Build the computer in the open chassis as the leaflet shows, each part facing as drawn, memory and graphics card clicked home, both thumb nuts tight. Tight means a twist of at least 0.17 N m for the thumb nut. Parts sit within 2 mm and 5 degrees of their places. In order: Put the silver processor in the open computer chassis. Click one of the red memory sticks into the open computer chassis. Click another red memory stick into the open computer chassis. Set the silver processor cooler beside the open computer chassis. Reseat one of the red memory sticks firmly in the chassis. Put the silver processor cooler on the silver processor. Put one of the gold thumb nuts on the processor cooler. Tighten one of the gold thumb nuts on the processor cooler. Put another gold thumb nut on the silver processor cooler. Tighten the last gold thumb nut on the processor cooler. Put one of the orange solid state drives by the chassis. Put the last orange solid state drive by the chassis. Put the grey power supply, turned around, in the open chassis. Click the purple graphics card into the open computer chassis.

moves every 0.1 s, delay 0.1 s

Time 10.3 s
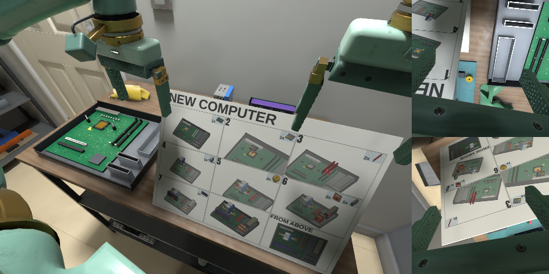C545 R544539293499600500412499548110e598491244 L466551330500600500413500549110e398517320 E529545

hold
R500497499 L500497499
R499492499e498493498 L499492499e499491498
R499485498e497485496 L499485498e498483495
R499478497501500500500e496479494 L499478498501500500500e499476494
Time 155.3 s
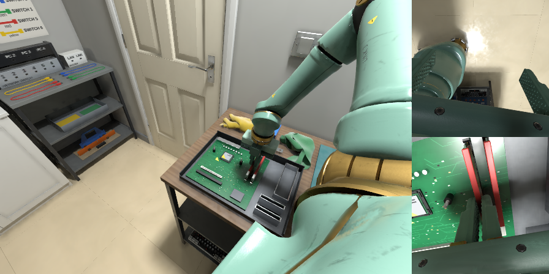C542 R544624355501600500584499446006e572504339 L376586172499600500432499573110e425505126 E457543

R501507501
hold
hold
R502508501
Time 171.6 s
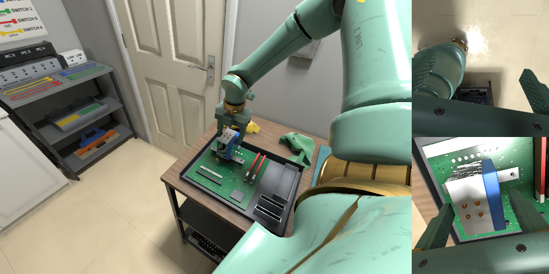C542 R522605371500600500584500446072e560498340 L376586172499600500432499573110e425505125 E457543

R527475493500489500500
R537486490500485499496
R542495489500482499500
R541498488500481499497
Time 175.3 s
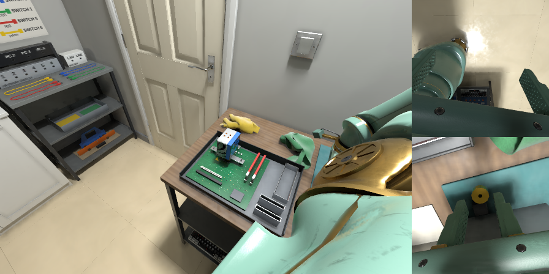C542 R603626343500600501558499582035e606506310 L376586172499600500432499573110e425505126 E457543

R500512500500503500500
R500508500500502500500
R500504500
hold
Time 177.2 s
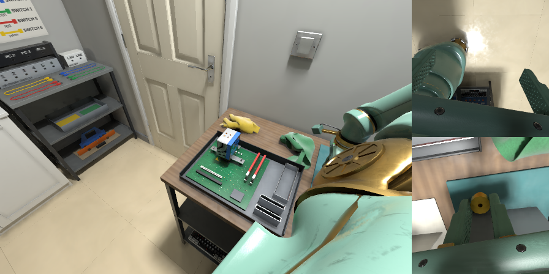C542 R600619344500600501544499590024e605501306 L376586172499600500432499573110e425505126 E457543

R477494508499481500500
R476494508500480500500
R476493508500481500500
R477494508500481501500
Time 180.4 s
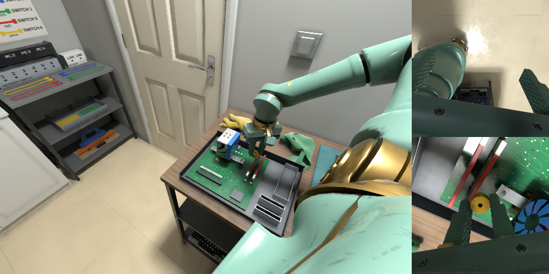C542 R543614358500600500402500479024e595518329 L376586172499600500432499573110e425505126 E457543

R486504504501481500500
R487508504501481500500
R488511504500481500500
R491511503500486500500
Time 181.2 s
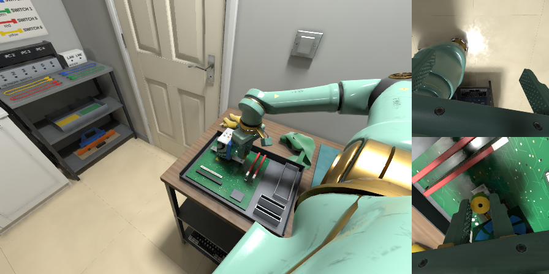C542 R534620360500600499421499439024e596541331 L377586172499600500432499573110e425505125 E457543

R501501499500500500500
hold
hold
R500499499
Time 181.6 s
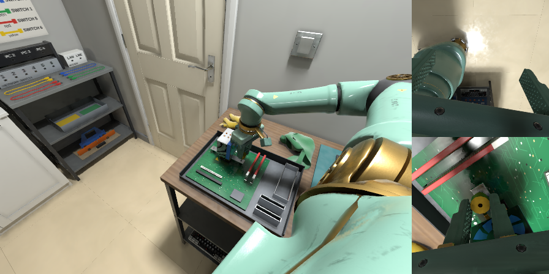C542 R534620361500600500421500438024e595541331 L376586172499600500432499573110e425505125 E457543

R500500499
R500502499
R500504500
R500504500
R500503500
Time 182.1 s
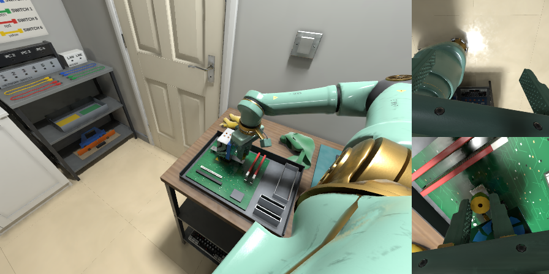C542 R534621360500600500421499438024e595542331 L376586172499600500432499573110e425505125 E457543

hold
hold
R500502500
R501503500
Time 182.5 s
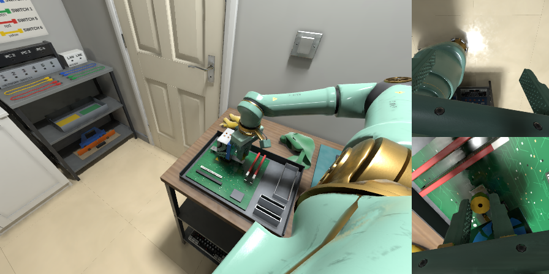C542 R534621361500600500421500438024e595543331 L376586172499600500432499573110e425505125 E457543

R501503500
hold
R500500500
hold
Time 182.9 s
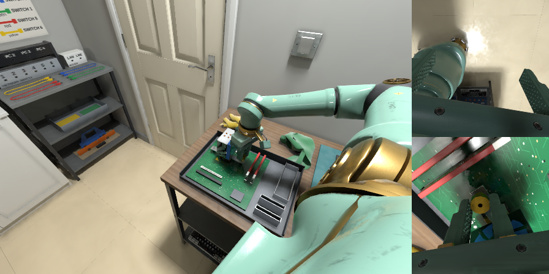C542 R534622361500600500421500438024e595543331 L377586172499600500432499573110e425505125 E457543

hold
R500502500
R500504500
hold
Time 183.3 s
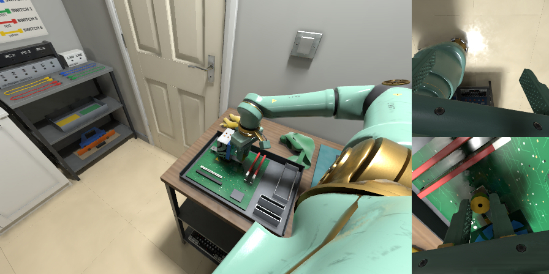C542 R534623361500600499421499438024e595544331 L377586172499600500432499573110e425505125 E457543

hold
hold
R501501500
R502502499
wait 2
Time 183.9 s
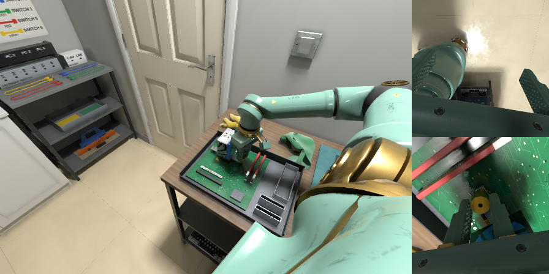C542 R534624361499600500421499438024e595544331 L377586172499600500432499573110e425505126 E457543

R501502499500517500500
R501502499500534500500
R501502499500542500500
R501502499499542500500
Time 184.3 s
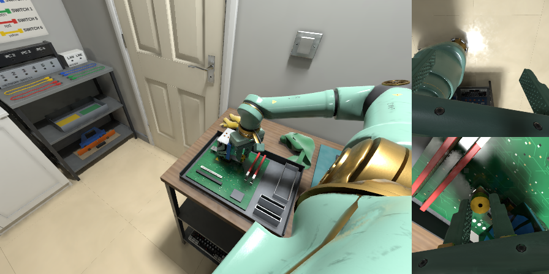C542 R534624361499600500406499465024e595544331 L377586172499600500432499573110e425505125 E457543

R501502499499543500500e499499501
R501502499499544500500
R501502499500544500500
R500502499500543500500
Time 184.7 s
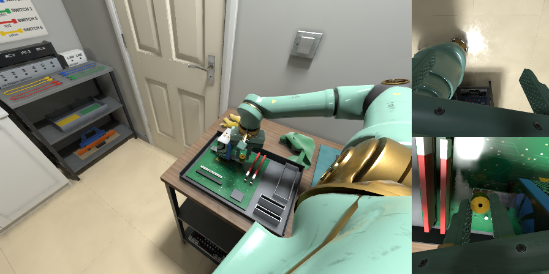C542 R533623361499600500403499525024e595544332 L377586172499600500432499573110e425505126 E457543

R500502500500543500500
R500501500499543500500
R500501500500544500500
R500501500500540500500
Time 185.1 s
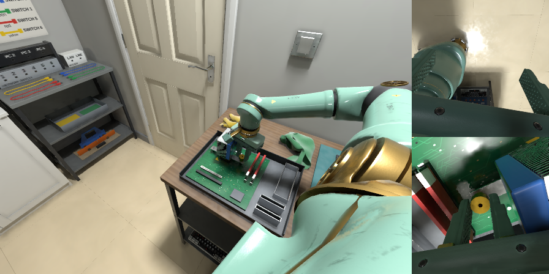C542 R533623361500600500436500577024e595545331 L377586172499600500432499573110e425505126 E457543

R500501500500525500500
R500501500500511501500
hold
hold
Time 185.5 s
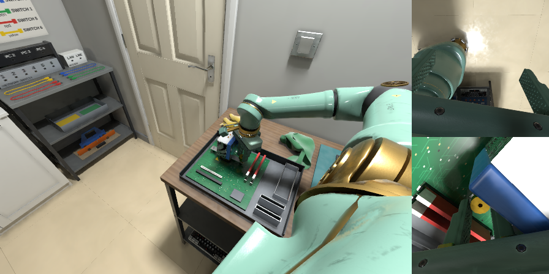C542 R533623361499600501462499592024e595545331 L377586172499600500432499573110e425505126 E457543

R500502500500516500500
R500502501500532500500
R500502501500539500500
R500502501500540500500
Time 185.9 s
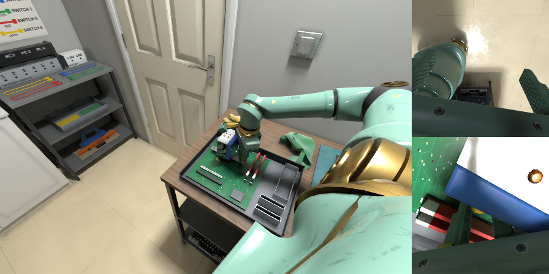C542 R533624362500600500490500599024e595545331 L377586172499600500432499573110e425505126 E457543

R500502501500540500500e501507498
R500502501500540500500
R500502501501540500500
R500502501501541500500
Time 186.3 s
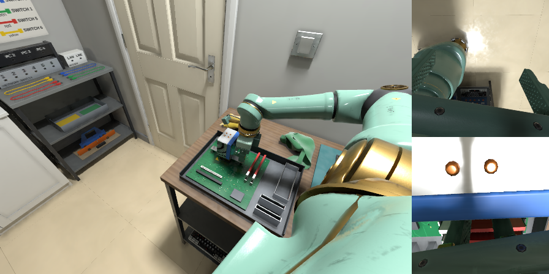C542 R533623362500600500545500589024e596546331 L377586172499600500432499573110e425505126 E457543

R501502501500541500500
R501501501500540500500
R501501501500540500500
R501501502501541500500e502509496
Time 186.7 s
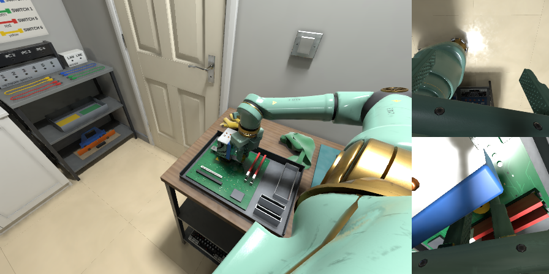C542 R534623362500600500586500551024e596548330 L377586172499600500432499573110e425505126 E457543

R502501502501541500500
R502501502501540500500
R502501502500540500500
R502501502500538500500
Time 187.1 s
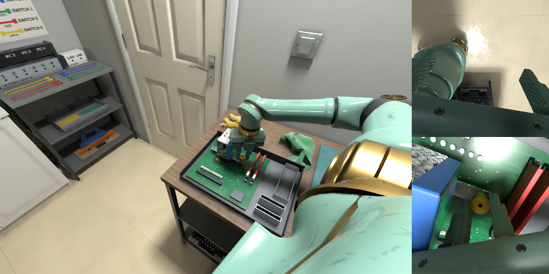C542 R534624363500600500600500495024e597551329 L377586172499600500432499573110e425505126 E457543

R502501502500525500500
hold
R502501501501502499500
hold
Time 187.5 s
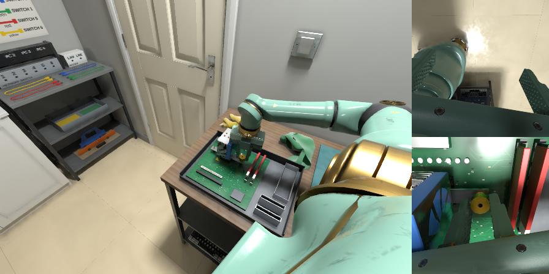C542 R534624362500600499594500467024e597554328 L377586172499600500432499573110e425505126 E457543

hold
R502500501500500500514
R502500501500500500505
hold
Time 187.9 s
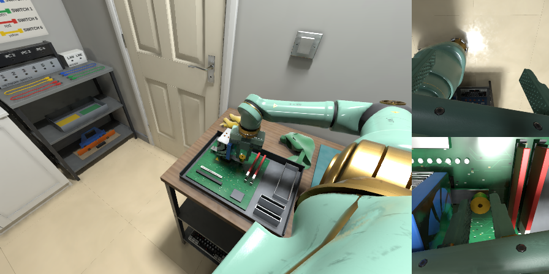C542 R535624362500600500594500467038e597554328 L377586172499600500432499573110e425505125 E457543

R500498500
R500496499
R500494500
R501491500
